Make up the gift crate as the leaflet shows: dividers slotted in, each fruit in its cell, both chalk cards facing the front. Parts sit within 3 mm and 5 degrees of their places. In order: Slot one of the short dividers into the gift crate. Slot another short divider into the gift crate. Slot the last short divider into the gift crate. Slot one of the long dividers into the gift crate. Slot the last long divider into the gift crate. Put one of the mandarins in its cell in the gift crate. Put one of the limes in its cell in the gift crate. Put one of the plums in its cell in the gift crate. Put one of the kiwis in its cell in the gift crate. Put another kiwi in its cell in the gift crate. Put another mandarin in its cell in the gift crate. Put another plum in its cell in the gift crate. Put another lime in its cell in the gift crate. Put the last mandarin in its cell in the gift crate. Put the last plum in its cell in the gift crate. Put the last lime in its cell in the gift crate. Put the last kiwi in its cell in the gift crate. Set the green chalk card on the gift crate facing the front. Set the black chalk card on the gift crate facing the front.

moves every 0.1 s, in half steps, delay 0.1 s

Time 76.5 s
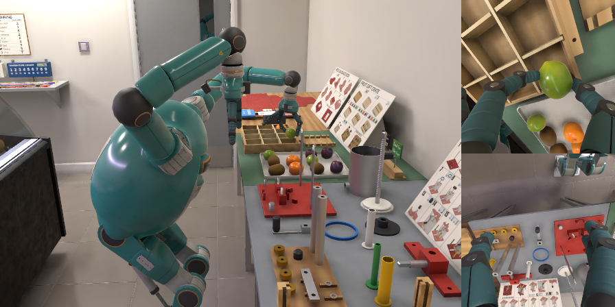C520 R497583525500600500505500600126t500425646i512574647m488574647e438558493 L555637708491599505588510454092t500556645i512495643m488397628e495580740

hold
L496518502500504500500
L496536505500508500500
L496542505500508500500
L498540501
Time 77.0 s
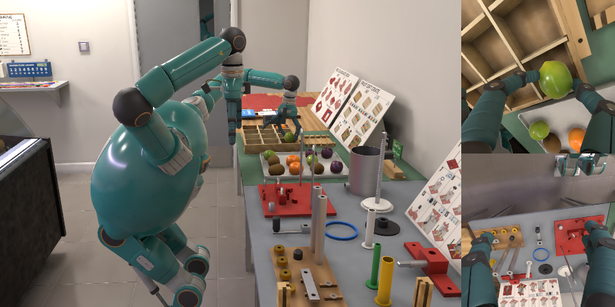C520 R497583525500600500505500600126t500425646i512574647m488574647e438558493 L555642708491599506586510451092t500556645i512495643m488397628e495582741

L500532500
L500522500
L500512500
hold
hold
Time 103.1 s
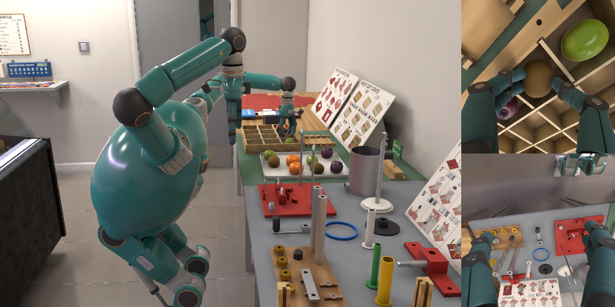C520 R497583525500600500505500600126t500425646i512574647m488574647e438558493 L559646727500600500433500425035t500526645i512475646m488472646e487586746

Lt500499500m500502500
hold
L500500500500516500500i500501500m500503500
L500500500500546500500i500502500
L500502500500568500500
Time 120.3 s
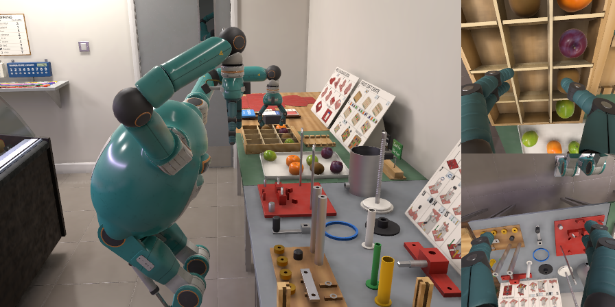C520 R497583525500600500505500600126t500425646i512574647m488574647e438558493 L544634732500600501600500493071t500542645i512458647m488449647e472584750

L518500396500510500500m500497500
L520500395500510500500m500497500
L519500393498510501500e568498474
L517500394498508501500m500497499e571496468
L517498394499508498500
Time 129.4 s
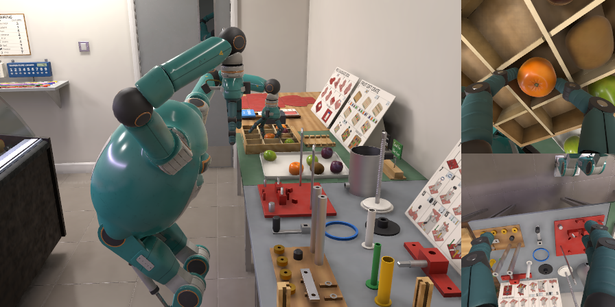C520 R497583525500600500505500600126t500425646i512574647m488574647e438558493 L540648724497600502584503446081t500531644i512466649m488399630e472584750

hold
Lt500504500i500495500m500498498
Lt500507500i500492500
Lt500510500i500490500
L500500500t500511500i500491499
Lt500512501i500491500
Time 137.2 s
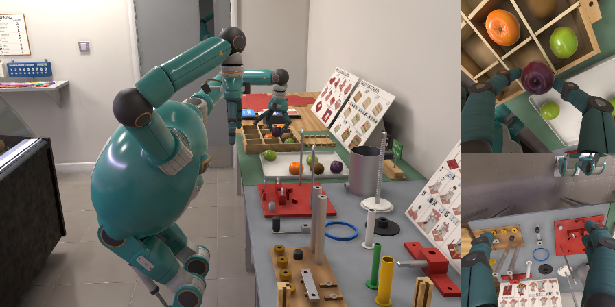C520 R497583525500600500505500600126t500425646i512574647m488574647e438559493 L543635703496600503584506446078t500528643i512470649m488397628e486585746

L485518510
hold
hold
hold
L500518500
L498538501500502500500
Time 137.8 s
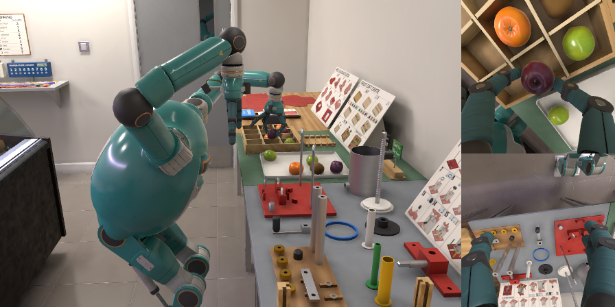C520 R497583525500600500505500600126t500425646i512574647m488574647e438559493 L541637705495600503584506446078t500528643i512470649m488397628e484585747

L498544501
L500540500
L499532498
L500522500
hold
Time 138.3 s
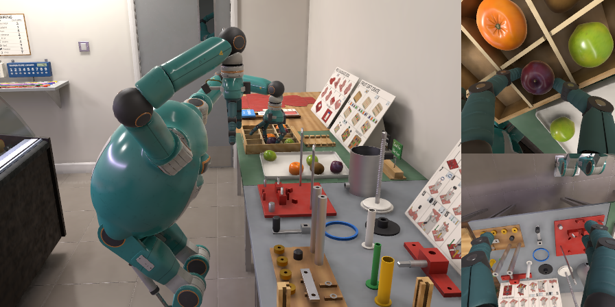C520 R497583525500600500505500600126t500425646i512574647m488574647e438559493 L540647705495600504583506445078t500528643i512470649m488397628e484587747

L500502500
hold
hold
Lt500510500i500494500
Lt500514500i500490500
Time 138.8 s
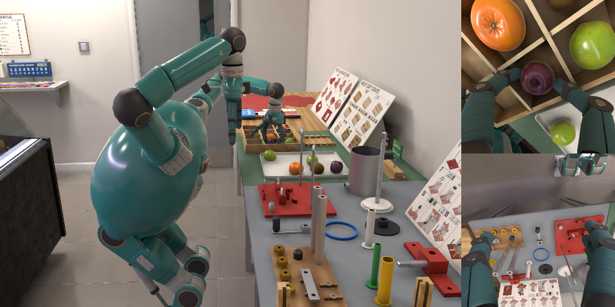C520 R497583525500600500505500600126t500425646i512574647m488574647e438559493 L541648705495600504583506445078t500528643i512470649m488397628e484587747

Lt500515501i500489500
Lt500515501i500494500
Lt500516501i500496500
Lt500517501
Lt500516500i500494499
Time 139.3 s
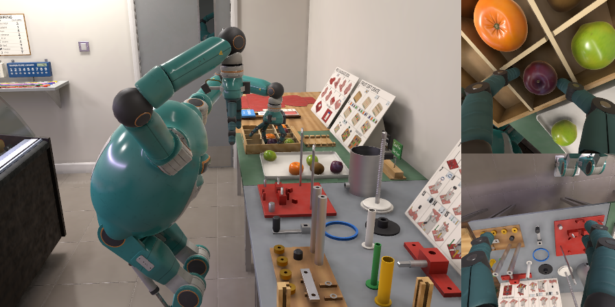C520 R497583525500600500505500600126t500425646i512574647m488574647e438558494 L540648705495600504583506445087t500536644i512466649m488397628e483587747

Lt500513500i500492500
Lt500510499i500489500
Lt500508499i500487500
hold
Li500488500
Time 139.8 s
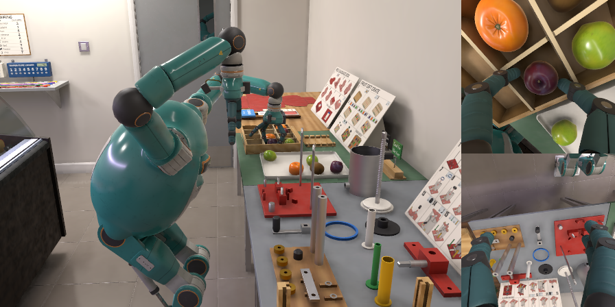C520 R497583525500600500505500600126t500425646i512574647m488574647e438559493 L540648705495600504583506445088t500536643i512466649m488397628e483587747

Lt500510500i500490501
Lt500510500i500492501
L503500496t500509500i500493501
L502494499t500509500i500493501
L502484499
L504470498t500507499
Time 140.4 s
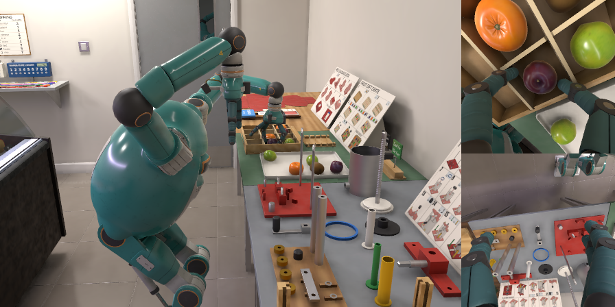C520 R497583525500600500505500600126t500425646i512574647m488574647e438559493 L540647705495600503583506445091t500538642i512463650m488397628e484587747

L502454499t500505499i500499500
L500442500t500504499i500503499
L500454500i500502499
L500474500i500500498
L500490500i500500498
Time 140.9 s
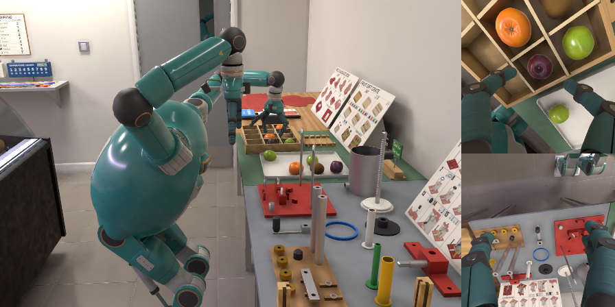C520 R497583525500600500506500600126t500425646i512574647m488574647e438558493 L541635705495600503583506445099t500545641i512462649m488397628e484585747

hold
Li500501498
Li500501499
Lt500510502i500509499
Lt500506503i500508500
Lt500505503i500508500
Lt500504503i500507501
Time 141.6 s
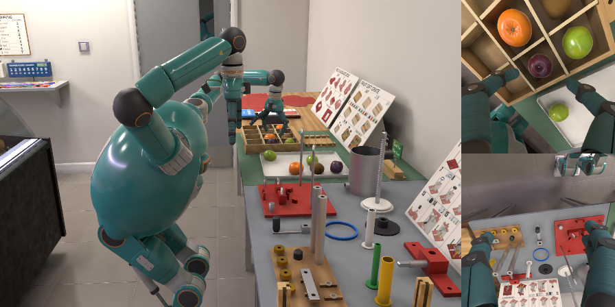C520 R497583525500600500505500600126t500425646i512574647m488574647e438558493 L541635705495600503583506445102t500552642i512467647m488397628e484585747

Lt500506502i500507500
Li500508500
Li500508500
Li500507499
hold
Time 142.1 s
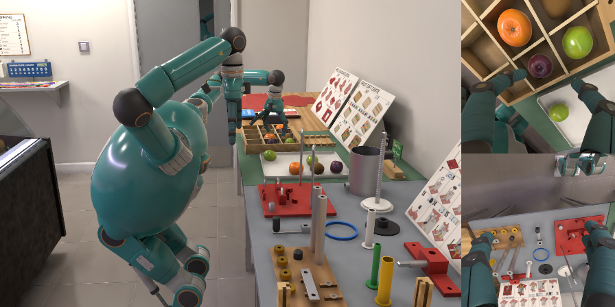C520 R497583525500600500505500600126t500425646i512574647m488574647e438559493 L541635705495600503583506445103t500558645i512477647m488397628e484585747

hold
L498500488500486500500i500501500
L496500475500470500500e511494495
L495498464501458502500e516490492
L493498456501448502500e522496491
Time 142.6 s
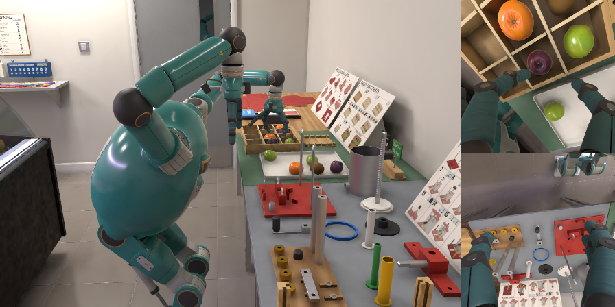C520 R497583525500600500505500600126t500425646i512574647m488574647e438558493 L540635702495600503589506455102t500558645i512482646m488397628e485585746

L493500452501440502500t500501500
L492500450501438502500
L492500450501440502500
L490500451501440502500
L492498450499438503500
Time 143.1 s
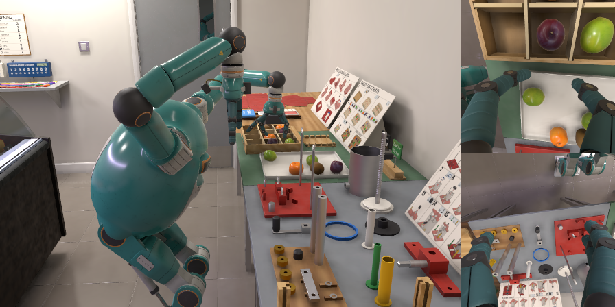C520 R497583525500600500505500600126t500425646i512574647m488574647e438558493 L538635689492600500599508507102t500559645i512482646m488397628e492584743

L492498450498438501500
L492500450498438501500
L492502450499440503500e521492485
L492508450499442503500
L491516448500446500500
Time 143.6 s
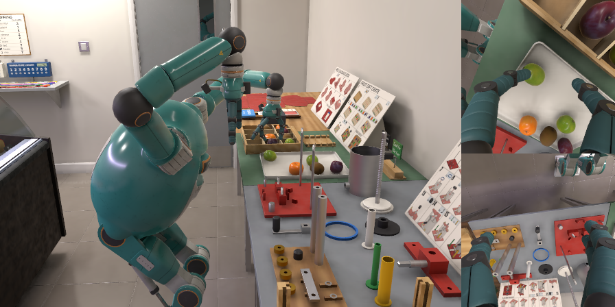C520 R497583525500600500506500600126t500425646i512574647m488574647e438558493 L536635675493600494579509561102t500559645i512482646m488397628e498584739

L491524457500460500500
L494528467498476501500
L497520481
L498506496500498500500
hold
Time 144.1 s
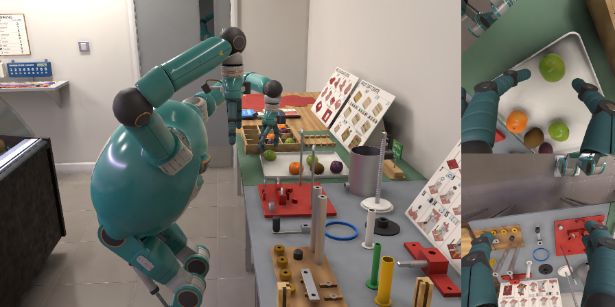C520 R497583525500600500506500600126t500425646i512574647m488574647e438558493 L534640664494599492556510582102t500559645i512482646m488397628e504585736

hold
L501520502
L502542504
L502546504
L501536502
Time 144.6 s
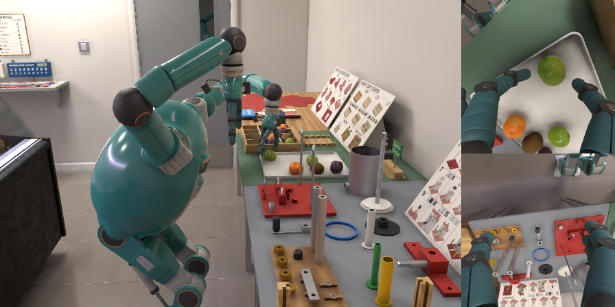C520 R497583525500600500505500600126t500425646i512574647m488574647e438558493 L534645665494600492556510582102t500559645i512482646m488397628e504586736

L500520500
hold
hold
hold
Lt500493500i500511496
Li500512496
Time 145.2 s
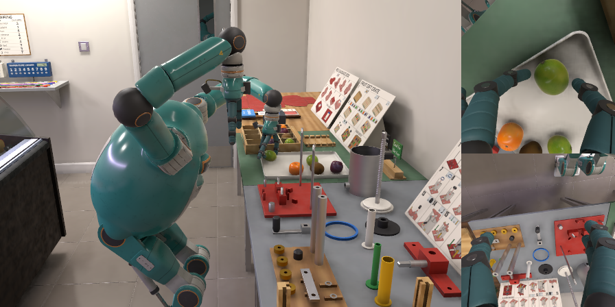C520 R497583525500600500505500600126t500425646i512574647m488574647e438558493 L534650665495600492556510582102t500559645i512482646m488397628e504588736

Lt500493500i500512495
Lt500496500i500510496
Lt500494500i500510495
Lt500493500i500511495
Lt500491500i500511494
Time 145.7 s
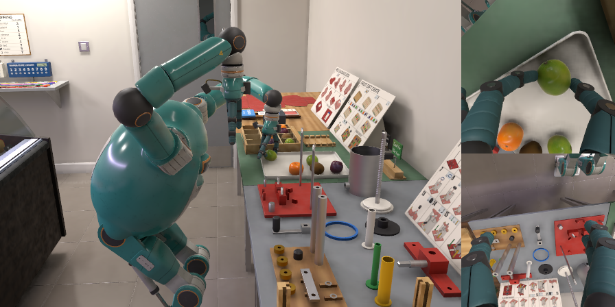C520 R497583525500600500505500600126t500425646i512574647m488574647e438558493 L534650665495600492556510582091t500553645i512493642m488397628e504588736

Lt500490500
Lt500489500
Lt500487500
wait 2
L500492500
L500482500
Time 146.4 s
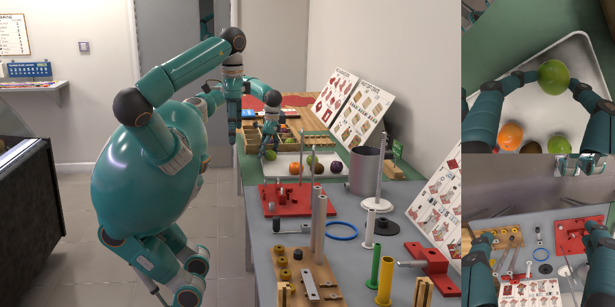C520 R497583525500600500505500600126t500425646i512574647m488574647e438558493 L534650665494600492556510582089t500551645i512493642m488397628e504588736

L500460500
L502440504500498500500
L504432521500488500500
L506434542500474500500
L507460566500460500500
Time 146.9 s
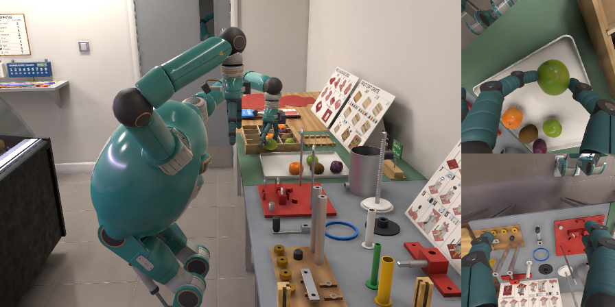C520 R497583525500600500505500600126t500425646i512574647m488574647e438558493 L535636668495600491550510586089t500551645i512493642m488397628e502584737

L510488585500450500500
L509500592501444502500
L510500594501442502500
L511502591502444499500
L511502591502444499500
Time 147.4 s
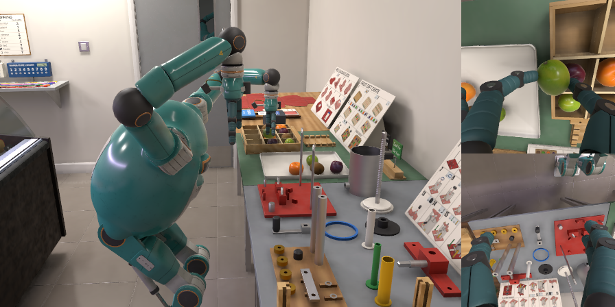C520 R497583525500600500505500600126t500425646i512574647m488574647e438558493 L538632692500599490503510599089t500551645i512493642m488397628e484584746

L512502593502444499500
L510500594500444500500
L509500592500444500500
L511502591503444501500
L513502590503444501500e478506505
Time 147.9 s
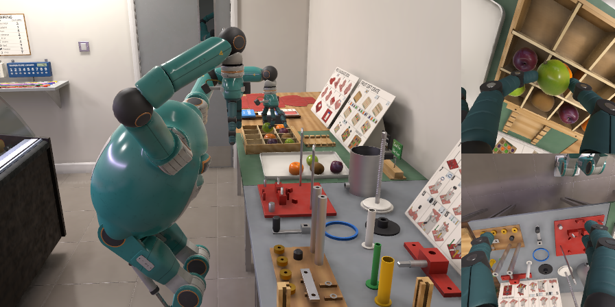C520 R497583525500600500505500600126t500425646i512574647m488574647e438558493 L541633718505599491451511587089t500551645i512493642m488397628e470583750

L512500593502444499500
L510502589502446499500
L509508583502450499500
L507516562502466499500
L504524538500482500500
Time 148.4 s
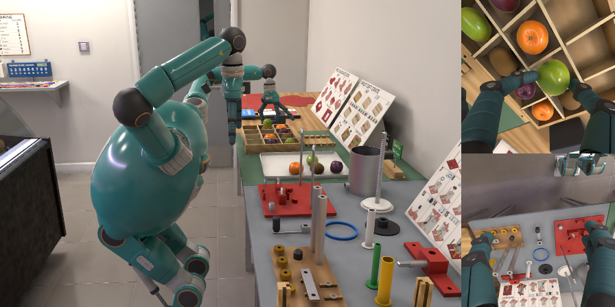C520 R497583525500600500505500600126t500425646i512574647m488574647e438558493 L544634742509599494416510553089t500551645i512493642m488397628e465584751

L502518517
hold
hold
hold
L499514498502494499500
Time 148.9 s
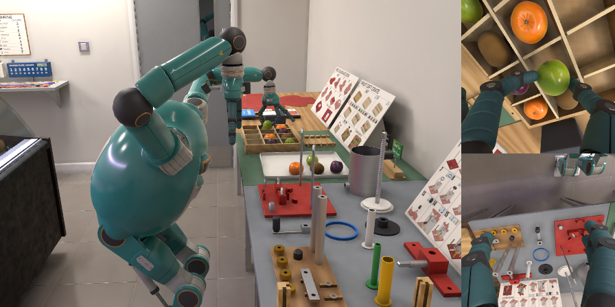C520 R497583525500600500505500600126t500425646i512574647m488574647e438558493 L544637745509599495413510549089t500551645i512493642m488397628e465584751

L498530496502488499500
L498540496500490500500
L497542499
L499534498
L499522498500500500500
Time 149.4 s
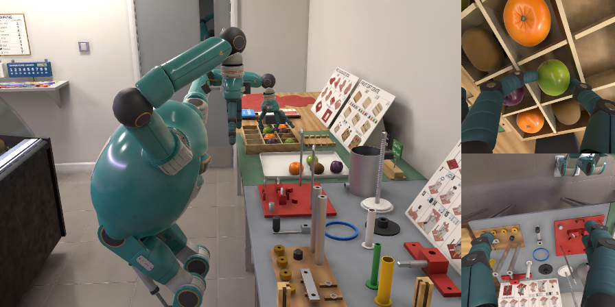C520 R497583525500600500505500600126t500425646i512574647m488574647e438558493 L544646745509599496410510543089t500551645i512493642m488397628e464584751

hold
L500502500
hold
hold
L500500500t500507500i500493501
Lt500509499
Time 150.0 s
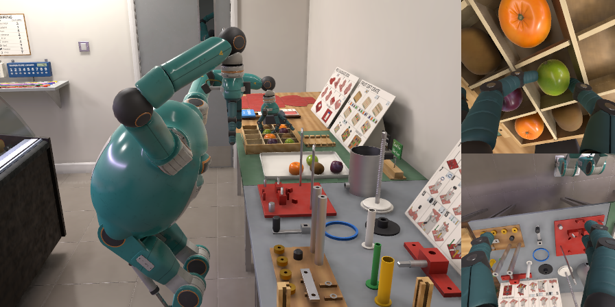C520 R497583525500600500505500600126t500425646i512574647m488574647e438558493 L544648744509599496410510543089t500551645i512493642m488397628e464584751

Lt500510499
Lt500511498i500493501
Lt500512498i500491502
Lt500512498i500490503
Li500488504
hold
Lt500512498
hold
